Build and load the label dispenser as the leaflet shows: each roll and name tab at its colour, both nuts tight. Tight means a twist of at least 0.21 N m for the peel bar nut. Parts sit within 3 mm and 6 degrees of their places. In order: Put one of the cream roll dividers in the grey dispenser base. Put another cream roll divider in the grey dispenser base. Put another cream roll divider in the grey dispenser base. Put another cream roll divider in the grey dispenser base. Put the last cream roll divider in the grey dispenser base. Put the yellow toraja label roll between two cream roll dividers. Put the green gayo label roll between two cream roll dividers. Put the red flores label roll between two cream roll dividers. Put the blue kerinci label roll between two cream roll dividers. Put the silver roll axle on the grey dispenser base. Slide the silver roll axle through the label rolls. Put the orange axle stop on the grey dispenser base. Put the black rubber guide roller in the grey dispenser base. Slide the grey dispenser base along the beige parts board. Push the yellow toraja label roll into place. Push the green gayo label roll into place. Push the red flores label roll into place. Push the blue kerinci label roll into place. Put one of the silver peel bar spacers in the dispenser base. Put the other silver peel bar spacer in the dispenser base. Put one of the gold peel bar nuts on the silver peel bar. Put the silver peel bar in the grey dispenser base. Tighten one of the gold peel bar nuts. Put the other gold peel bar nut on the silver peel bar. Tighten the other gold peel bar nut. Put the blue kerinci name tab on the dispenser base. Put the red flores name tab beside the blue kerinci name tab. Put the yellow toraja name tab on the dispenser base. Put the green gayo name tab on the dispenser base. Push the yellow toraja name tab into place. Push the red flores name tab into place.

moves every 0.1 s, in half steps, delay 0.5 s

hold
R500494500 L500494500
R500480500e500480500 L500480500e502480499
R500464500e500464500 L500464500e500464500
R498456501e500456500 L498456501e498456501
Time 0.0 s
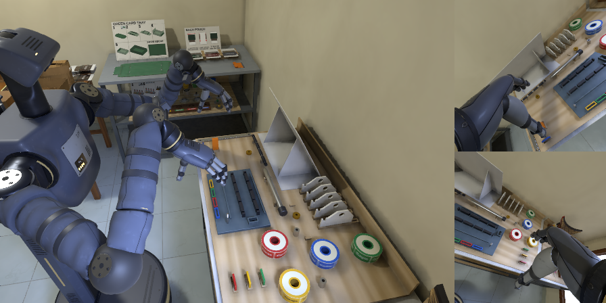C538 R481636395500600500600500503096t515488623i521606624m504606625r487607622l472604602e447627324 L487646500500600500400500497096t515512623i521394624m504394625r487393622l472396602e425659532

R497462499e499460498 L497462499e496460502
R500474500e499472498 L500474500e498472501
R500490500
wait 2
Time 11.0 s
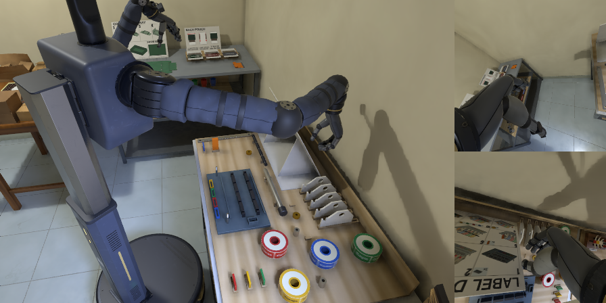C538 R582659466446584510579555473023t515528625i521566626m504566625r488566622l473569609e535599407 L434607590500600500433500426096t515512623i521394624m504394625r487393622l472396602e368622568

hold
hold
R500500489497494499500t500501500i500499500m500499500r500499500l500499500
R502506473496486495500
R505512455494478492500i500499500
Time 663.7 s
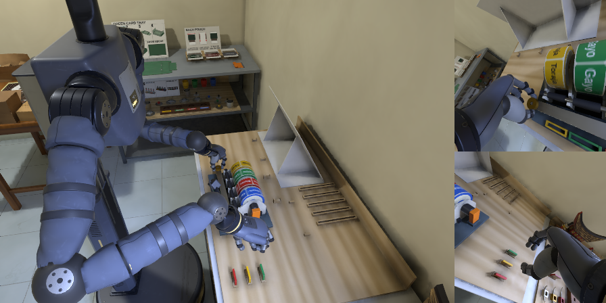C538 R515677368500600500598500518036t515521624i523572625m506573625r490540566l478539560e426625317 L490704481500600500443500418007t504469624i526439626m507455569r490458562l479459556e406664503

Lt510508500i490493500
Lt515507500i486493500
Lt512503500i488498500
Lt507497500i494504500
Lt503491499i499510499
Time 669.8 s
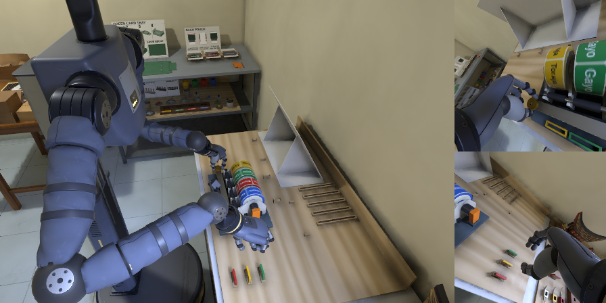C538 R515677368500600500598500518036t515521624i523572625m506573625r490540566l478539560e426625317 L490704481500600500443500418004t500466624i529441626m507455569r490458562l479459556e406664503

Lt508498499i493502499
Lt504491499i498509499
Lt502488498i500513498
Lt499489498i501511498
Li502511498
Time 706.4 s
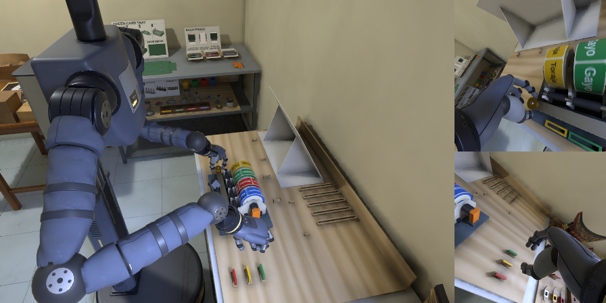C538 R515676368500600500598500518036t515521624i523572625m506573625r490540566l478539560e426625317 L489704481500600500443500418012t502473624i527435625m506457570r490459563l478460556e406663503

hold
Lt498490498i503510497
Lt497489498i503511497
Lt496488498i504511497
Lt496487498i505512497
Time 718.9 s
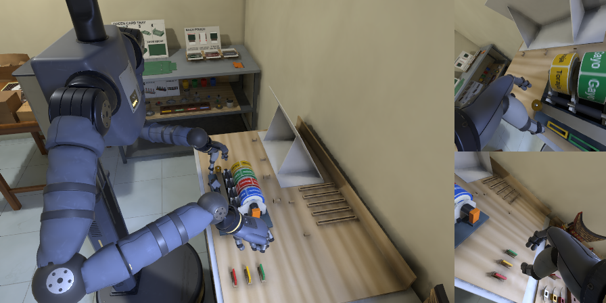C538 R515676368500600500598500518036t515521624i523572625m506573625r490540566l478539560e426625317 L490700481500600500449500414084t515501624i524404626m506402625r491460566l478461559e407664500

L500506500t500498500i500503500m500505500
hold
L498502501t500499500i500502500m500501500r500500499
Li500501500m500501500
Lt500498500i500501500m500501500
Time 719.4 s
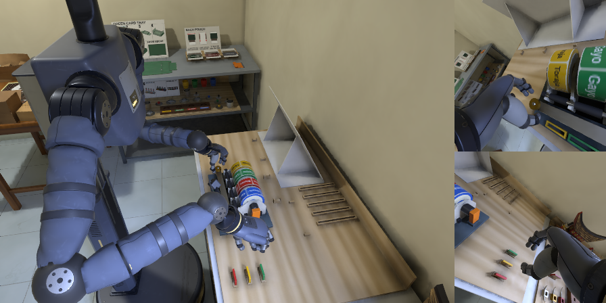C538 R515676368500600500598500518036t515521624i523572625m506573625r490540566l478539560e426625317 L489703481500600500449500414047t515483624i524423625m506421625r491460566l478461559e407664500

Lt500499500i500499500m500501500
Lt500497500i500501500m500501500
Lt499500500i500499500m500499500r500500501
hold
Lt500501500
L500502500
L502504499m500501500
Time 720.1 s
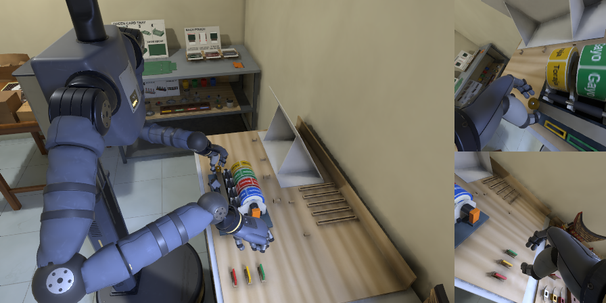C538 R515677368500600500598500518036t515521624i523572625m506573625r490540566l478539560e426625317 L489704481500600500449500414039t515480624i524426625m506426625r491460566l478461559e407664500

L502504499i500501500
L500502500
hold
hold
L500500500
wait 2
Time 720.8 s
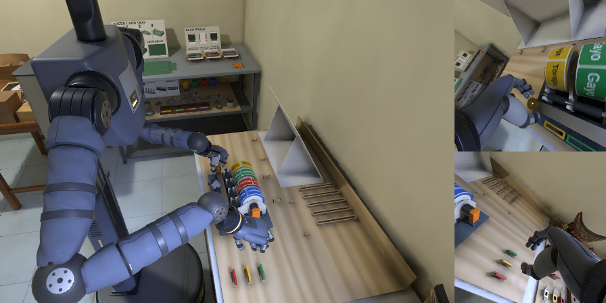C538 R515677368500600500598500518036t515521624i523572625m506573625r490540566l478539560e426625317 L490704481500600500449500414040t515481624i524426625m506426625r491460566l478461559e407664500

Lt500498500i500502500m500502500
Lt500495500i500505500m500505500
hold
Lt500496500i500505500m500505500
Lt500496500i500505500m500505500
Lt500496500i500505500
Lt500496500i500505500m500505500
Lt500501500i500505500m500505500
Li500501500m500505500
Lt500495499i500503499m500501499
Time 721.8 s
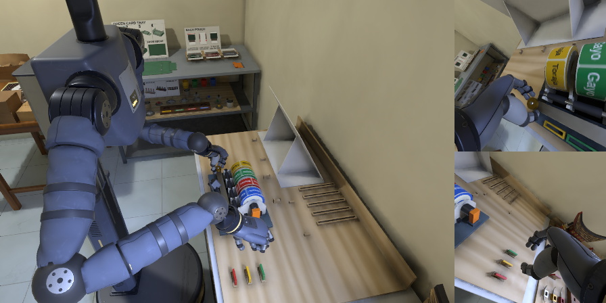C538 R515676368500600500598500518036t515521624i523572625m506573625r490540566l478539560e426625317 L489704481500600500449500414030t515476624i524431625m506431625r491460566l478461559e407664500

Lt501481495i499508497m500506496r500499498l501500498
Lt503470490i498514495m499512494r500500497
Li497514495l501500497
Li497515495m499513495r500500497
Lt504473490r500500497l500500498
Lt504471489i498516494m500513494l500500498
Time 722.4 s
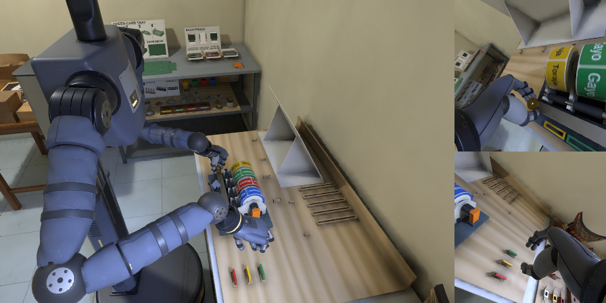C538 R515676369500600500598500518036t515521624i523572625m506573625r490540566l478539560e426625317 L490704481500600500449500414023t515475624i524437626m506438626r491460566l478461559e407664500

Lt505468487i498518493m500514493r499500497l500500498
Ll500499498
Lr500500497l500499498
Lr500499497l500499498
hold
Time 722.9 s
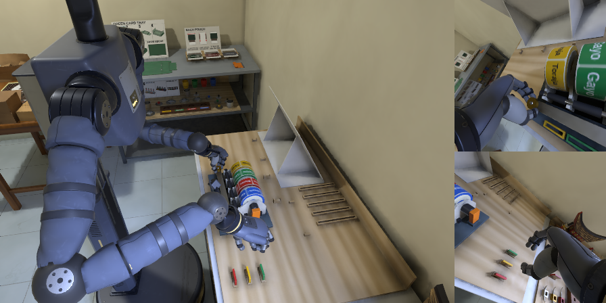C538 R515676368500600500598500518036t515521624i523572625m506573625r490540566l478539560e426625317 L489704481500600500449500414018t514471624i523438625m505439625r491460562l479461556e407664500

hold
L502500499500502500500r500499499l500499499
L502500499500506500500
L502500499500508500500
L502500499500508500500m500513494r500498499
L502500499500506500500
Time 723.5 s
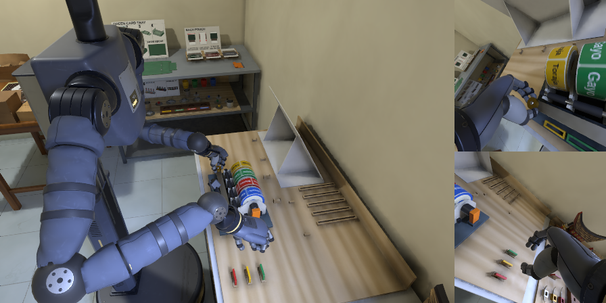C538 R515676368500600500598500518036t515521624i523572625m506573625r490540566l478539560e426625317 L489704481500600500449500414018t514471624i525438625m506439624r490459557l478459552e406664500

L502500499500506500500
L502500499500508500500
L502500499498508501500
L502502499498508501500
L503502501500508500500
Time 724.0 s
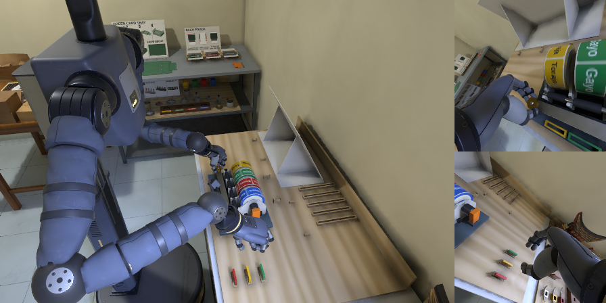C538 R515676369500600500598500518036t515521624i523572625m506573625r490540566l478539560e426625317 L489704481500600500444500417018t515471624i525438625m506439624r490458556l478458551e406664501

L503502501500508500500
L502502499500508500500
L502502499500508500500t505468487i496518493m499512495r499500500
L502502499500508500500e502500516
L502500499500508500500
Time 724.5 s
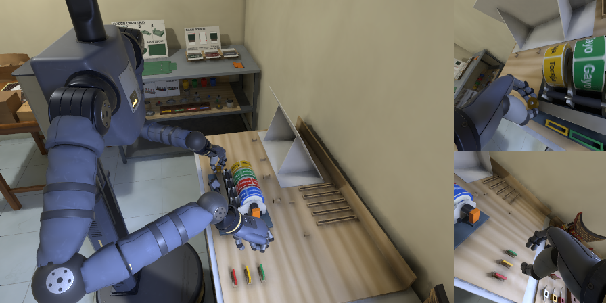C538 R515676369500600500598500518036t515521624i523572625m506573625r490540566l478539560e426625317 L489704481500600500439499420018t515471624i525438625m506440624r490457556l478458551e406663504

L502500499500508500500e511498526
L502500499500508500500e514498529
L502500499500508500500e513498527
L502500499500508500500
L502500499498506501500
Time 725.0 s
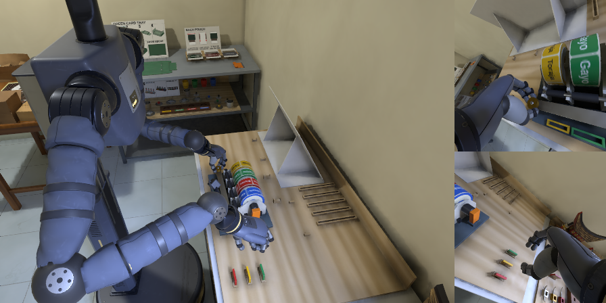C538 R515676368500600500598500518036t515521624i523572625m506573625r490540566l478539560e426625317 L489704481500600500434500425017t515471624i524438625m505440624r490457556l478458551e405663507

L502500499498506501500
L502500499500508500500
L501500497500508500500
L501500497500508500500t503467486m500510495
L501500497500508500500
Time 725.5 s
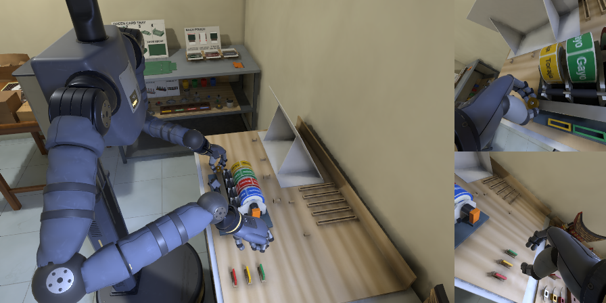C538 R515676369500600500598500518036t515521624i523572625m506573625r490540566l478539560e426625317 L489704481500600500429500429017t516471624i524438625m505441624r490457556l478458551e408663513

L501500497500508500500e492498501
L501500497500508500500
L501500497500508500500
hold
hold
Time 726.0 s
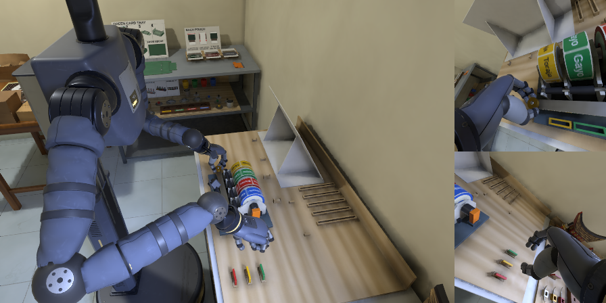C538 R515676369500600500598500518036t515521624i523572625m506573625r490540566l478539560e426625317 L489704481500600500425500434017t516471624i524438625m505441624r490457556l478458551e407662515

hold
hold
hold
hold
Lt502468486i496520492m501510496
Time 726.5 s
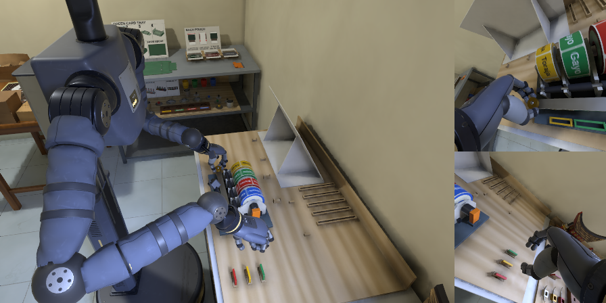C538 R515676369500600500598500518036t515521624i523572625m506573625r490540566l478539560e426625317 L489704481500600500422500438017t516471624i524437625m505441624r490457556l478458551e406662516

hold
Lt501475491i498515495m500507497
Lt500491498i500505499m499503499
L502502499t500501500i501499500m499500500
Lt500502500i500498500m499498500
Lt500503500i500497500m500497500
Lt500503500i500496500m500496500
Lt500509500i500491500m501487500r500502504l500501501
Lt500506500m501485500r500501503l501502505
Lr500502507l500501504
L500500500m500497501r500500504l500501503
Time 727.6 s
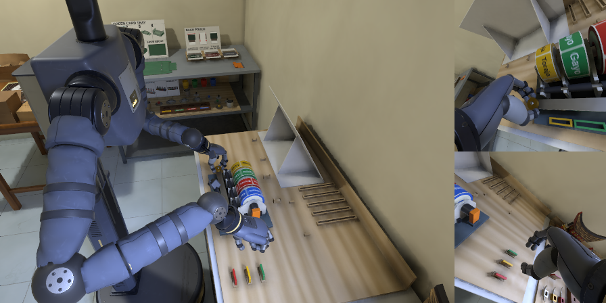C538 R515676368500600500598500517036t515521624i523572625m506573625r490540566l478539560e426625317 L490704481500600500422500438022t516474624i524435626m505439625r490457556l478458551e406662516

Lm500502501r500500504l500500502
Lt500499500r500500502
L498500501r500500502l501500502
L498498501500496500500r500500502
L498498501500492500500l500500502
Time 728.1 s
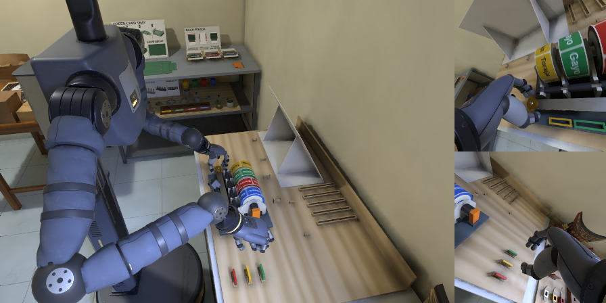C538 R515676368500600500598500517036t515521624i523572625m506573625r490540566l478539560e426625317 L490705481500600500422500438042t516481624i524426626m506423625r490459561l478460555e406662516

L500500500500484500500r500501501l500500502e509504490
L500502500500476500500e520504492
L500500500500472500500
L500498500500472500500
L498500501500472500500
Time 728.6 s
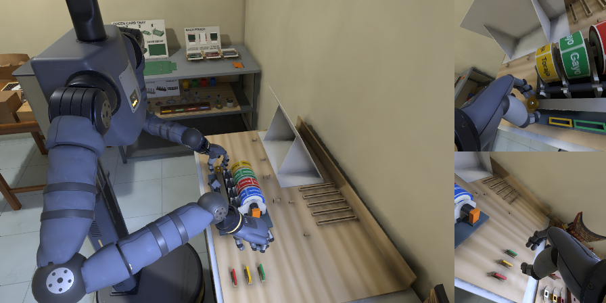C538 R515676368500600500598500518036t515521624i523572625m506573625r490540566l478539560e426625317 L489704481500600500423500436040t516480624i524426626m506426626r490459565l479461558e406662515

L498500501500472500500
L500500500500472500500
L502500499500472500500e513502469
L500500500500472500500
L500500500500472500500
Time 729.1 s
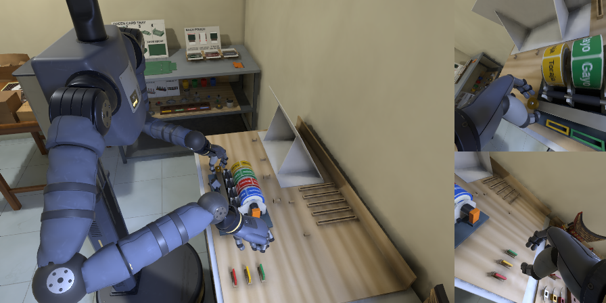C538 R515676368500600500598500518036t515521624i523572625m506573625r490540566l478539560e426625317 L489704481500600500439500421040t516480624i524426626m506426626r490460566l478461560e409663510

L500498500500472500500
L501498502500472500500
L500500500501472502500
L499500498501474502500e521500483
L499500498500478500500e523500497
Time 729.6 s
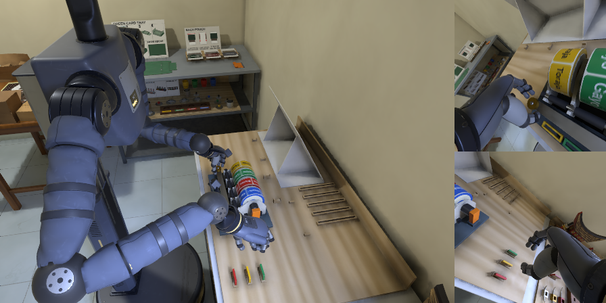C538 R515676368500600500598500518036t515521624i523572625m506573625r490540566l478539560e426625317 L489705481500600499462499408040t516480624i524426626m506426626r490460566l478461560e411664502

L501502502502484499500
L501502502500492500500e509500501
hold
hold
hold
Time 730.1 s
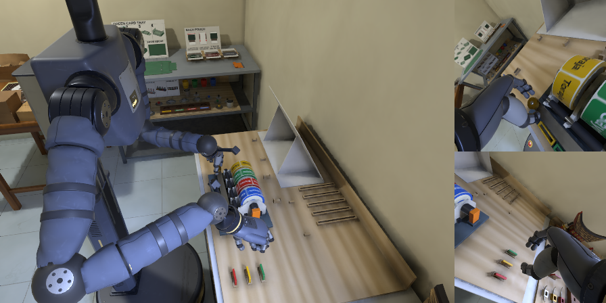C538 R515677368500600500598500517036t515521624i523572625m506573625r490540566l478539560e426625317 L489704481500600499486499401040t515480624i524426626m506426626r490460566l478461560e414664494

L500500500t500495500i500506500m500506500e505500507
L500498500
Li500506500m500506500
Lt500496500i500507500m500506500
Lt500496500i500506500m500506500e504500505
